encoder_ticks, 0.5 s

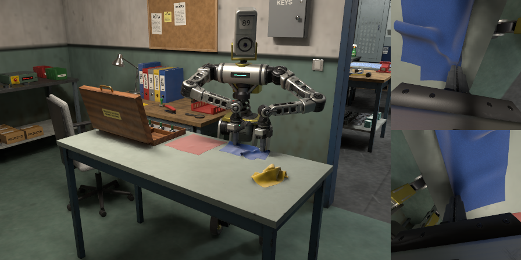R joints 80 6 -108 100 77 -74 25, 324 43 21, 0 0 -100, 96 -28 0, 2. L joints 55 53 -76 115 65 -85 -46, 370 207 23, 0 0 -100, -96 28 0, 2. Torso joints 468. Base. Camera 2089 550 680, -88 -37 -30, -39 92 -1
2963,2111,821,3188,2921,1211,2327,2,2672,2649,1183,3353,2790,1078,1522,2,468,0,0,2048

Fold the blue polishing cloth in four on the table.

2963,2111,821,3188,2921,1210,2327,17,2672,2649,1183,3353,2790,1078,1522,12,468,0,0,2048
